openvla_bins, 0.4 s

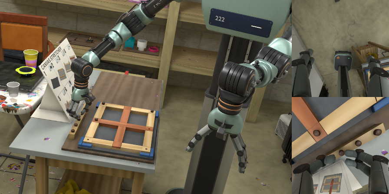R -298 84 1590, -12 88 45, -56 31 -77, 19, tips 0 -19 130, 12 17 130, -12 18 131. L 191 162 962, -13 88 45, -90 -29 32, 126, tips 0 75 145, 12 -74 147, -12 -74 147. Base. Camera 891, 13 -88 -45

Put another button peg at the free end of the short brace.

126 137 133 128 128 128 40 128 128 128 128 128 128 128 128 128 128 128 128 128 128 128 255 128 128 128 128 128 128 128 128 128 128 128 128
